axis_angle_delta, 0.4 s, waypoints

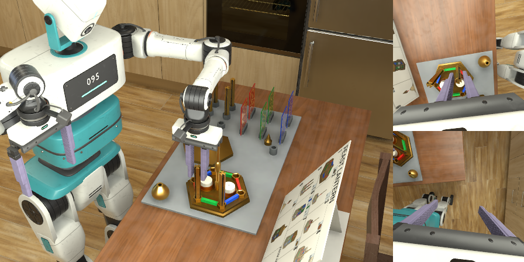R 274 -291 1167, 0 0 -100, 0 -100 0, 128. L 466 53 1011, 0 0 -100, -98 -22 0, 28. Base. Camera 1096 -835 1997, -46 65 -61, 82 57 -1

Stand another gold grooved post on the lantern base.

right position: 0.0 0.0 0.0
left position: 0.0 0.0 0.2
base: 0.0 0.0 0.0
